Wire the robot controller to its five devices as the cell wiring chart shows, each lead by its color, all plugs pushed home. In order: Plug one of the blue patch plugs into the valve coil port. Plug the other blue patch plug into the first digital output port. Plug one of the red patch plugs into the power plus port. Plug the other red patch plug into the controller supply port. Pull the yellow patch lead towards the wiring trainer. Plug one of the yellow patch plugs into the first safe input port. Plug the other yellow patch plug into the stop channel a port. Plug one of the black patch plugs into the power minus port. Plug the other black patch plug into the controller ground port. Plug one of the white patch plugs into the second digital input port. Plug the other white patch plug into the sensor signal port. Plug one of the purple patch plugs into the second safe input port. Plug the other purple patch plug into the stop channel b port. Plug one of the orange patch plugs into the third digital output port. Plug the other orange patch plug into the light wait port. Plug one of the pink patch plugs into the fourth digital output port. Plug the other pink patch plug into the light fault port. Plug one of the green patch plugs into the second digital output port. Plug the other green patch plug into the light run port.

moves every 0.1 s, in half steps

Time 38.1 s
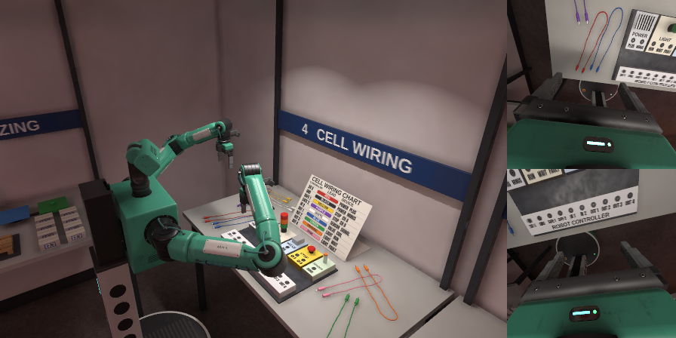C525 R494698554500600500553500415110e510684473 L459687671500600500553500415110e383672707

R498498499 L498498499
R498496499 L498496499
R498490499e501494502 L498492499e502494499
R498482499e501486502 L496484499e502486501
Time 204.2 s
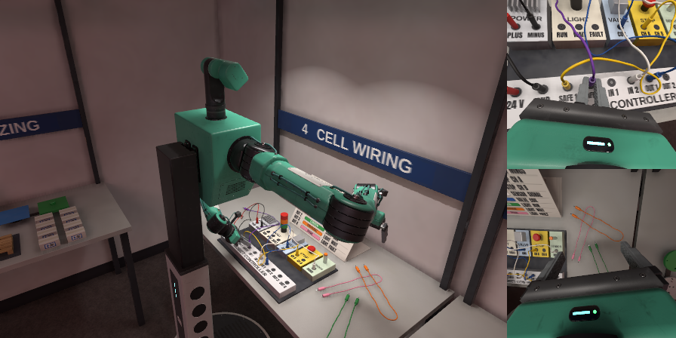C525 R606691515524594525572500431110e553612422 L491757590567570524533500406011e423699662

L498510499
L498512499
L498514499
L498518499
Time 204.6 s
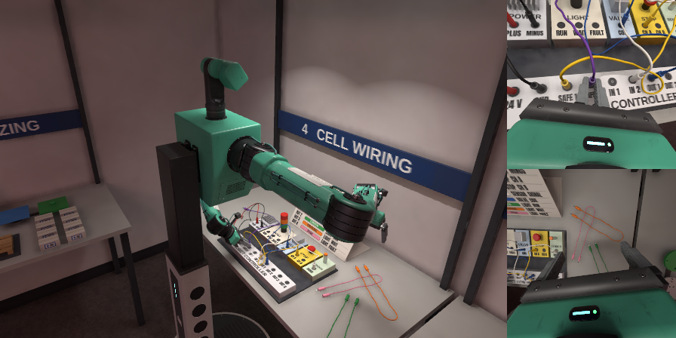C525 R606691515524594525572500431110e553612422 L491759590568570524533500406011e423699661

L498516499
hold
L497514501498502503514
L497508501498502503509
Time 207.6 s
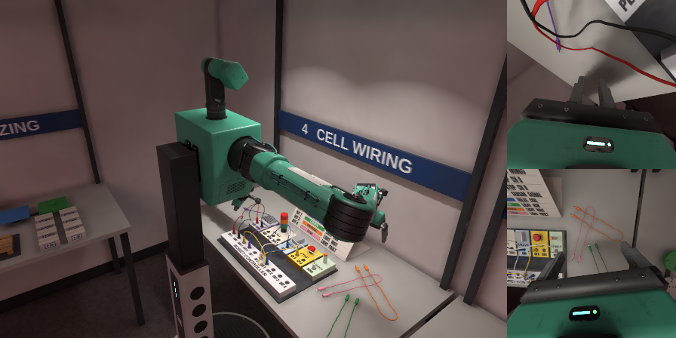C525 R606691515524594525572500431110e553612422 L476747659472583549446529421027e435664697

L574530598491514552500e587496496
L564532594491512545500e577498489
L549534584491510535500e565502486
L531536569495506518500
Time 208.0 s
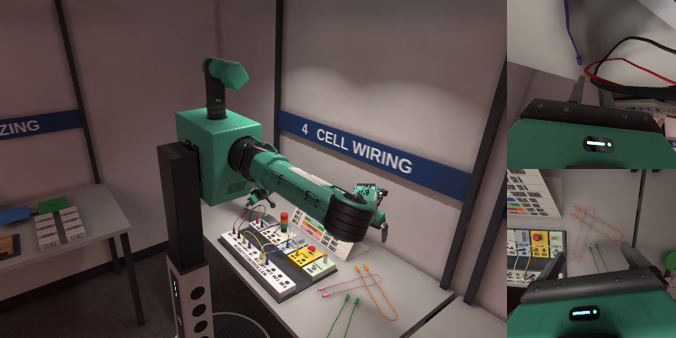C525 R606691515524594525572500431110e553612422 L490754680449572547434502425027e452664695

L516536552498502506500
L503532536
L495526521
L494514508501502498500
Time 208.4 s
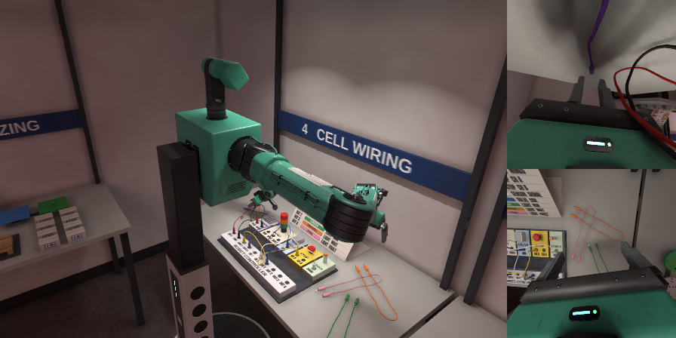C525 R606691515524594525572500431110e553612421 L493761688447571547433499426027e454666693

hold
hold
hold
L483504510500492500500
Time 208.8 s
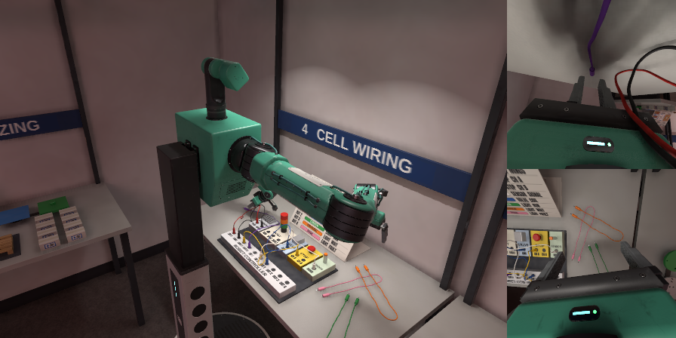C525 R606691515524594525572500431110e553612422 L492762688448571548432500426027e454666693

L471512521500486500500
L466524525500482500500
L471532521501482498500
L481530511501488498500
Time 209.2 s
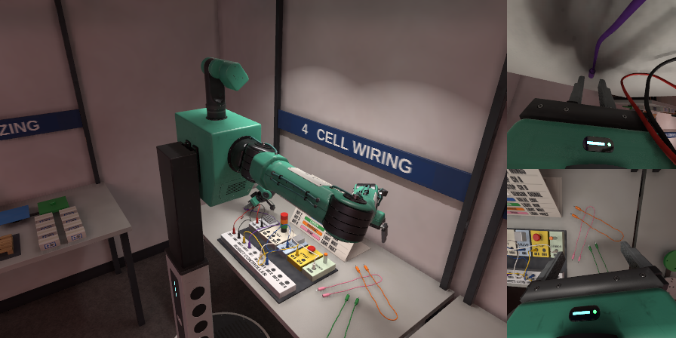C525 R606691515524594525572500431110e553612421 L487766692443570542441500419027e451668693

L491524503
L497514501
L497510501500502500473
hold
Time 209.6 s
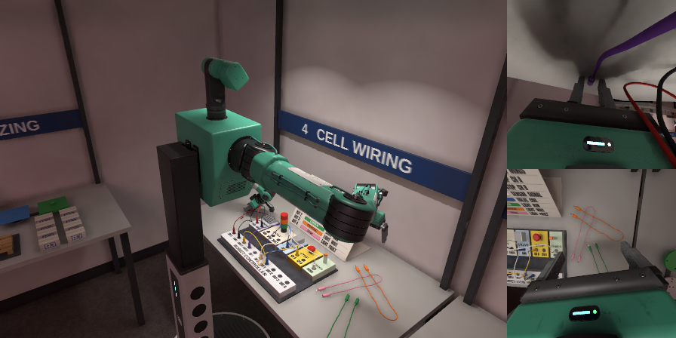C525 R606691515524594525572500431110e553612422 L486771693442570540443500418017e451670691

hold
hold
hold
hold
L498480496
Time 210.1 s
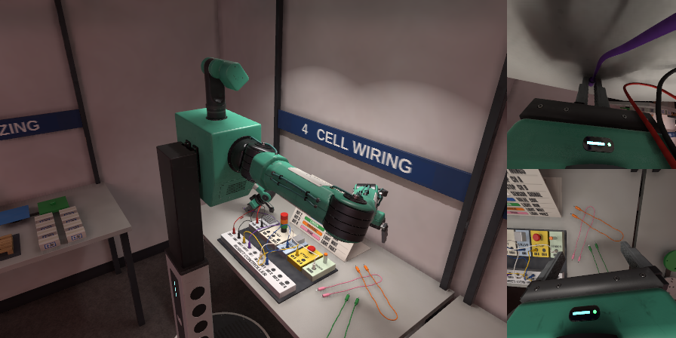C525 R606691515524594525572500431110e553612422 L485771693442570540443500418012e451670691

L497458486
L494436467e488472521
L492424444498498499500e489472519
L493416425496498499500e489476517
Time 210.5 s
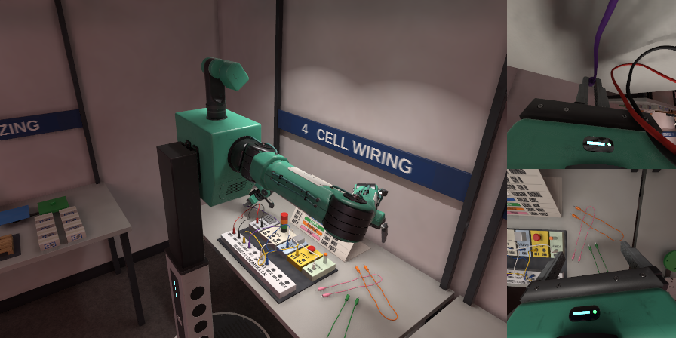C525 R606691515524594525572500431110e553612422 L485759686443571540443501418012e448664696

L494414412494498498500
L497418404491496496500e508474513
L500422396487496494500e537454517
L502426393484494492500e551446517
